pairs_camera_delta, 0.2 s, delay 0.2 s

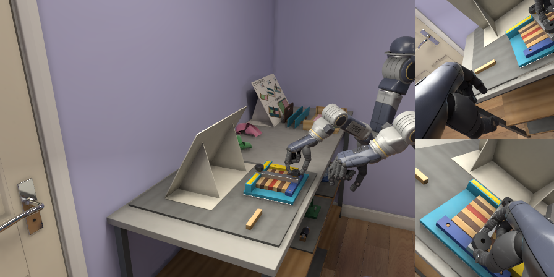R 321 118 1205, -5 99 15, -97 -8 21, 14, tips 15 28 124, 16 68 125, 7 45 63, -10 43 56, -22 41 51. L 393 133 966, -13 92 36, 95 22 -22, 26, tips 15 -19 124, 15 -75 125, 7 -44 74, -10 -40 66, -22 -39 59. Base. Camera 596, -4 -95 -32

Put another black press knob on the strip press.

R: position x=-1 y=+0 z=-1 rotation rx=+1.9 ry=+36.1 rz=+12.2 grip=-14 thumb thumb_x=+1 thumb_y=+17 thumb_z=-5 index index_x=+2 index_y=-21 index_z=-7 middle middle_x=+0 middle_y=-1 middle_z=+0 ring ring_x=+0 ring_y=+0 ring_z=+0 little little_x=+1 little_y=-1 little_z=+0 | L: position x=+0 y=+0 z=+0 rotation rx=-0.1 ry=+0.0 rz=+0.0 grip=-1 thumb thumb_x=+0 thumb_y=+0 thumb_z=+0 index index_x=+0 index_y=+0 index_z=+0 middle middle_x=+0 middle_y=+0 middle_z=+0 ring ring_x=+0 ring_y=+0 ring_z=+0 little little_x=+0 little_y=+0 little_z=-1 | base forward=+0 left=+0 turn_left=+0.0
